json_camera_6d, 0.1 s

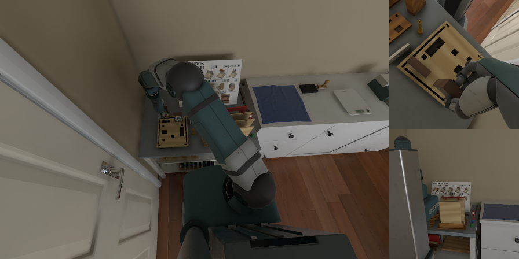R -189 -135 897, -1 -10 99, 7 99 10, 14, tips 18 45 120, 23 73 100, 5 75 105. Base. Head -3 61. Camera 1651, 0 -48 -88
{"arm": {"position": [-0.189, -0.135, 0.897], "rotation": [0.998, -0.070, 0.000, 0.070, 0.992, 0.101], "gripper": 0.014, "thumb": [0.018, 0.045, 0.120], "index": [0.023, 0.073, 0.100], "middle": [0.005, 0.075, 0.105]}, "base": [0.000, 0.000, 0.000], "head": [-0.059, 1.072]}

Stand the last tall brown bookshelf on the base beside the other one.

{"arm": {"position": [-0.195, -0.117, 0.926], "rotation": [0.992, -0.120, 0.037, 0.115, 0.988, 0.105], "gripper": 0.000, "thumb": [0.020, 0.053, 0.117], "index": [0.023, 0.072, 0.100], "middle": [0.005, 0.074, 0.105]}, "base": [0.000, 0.000, 0.000], "head": [-0.058, 1.072]}
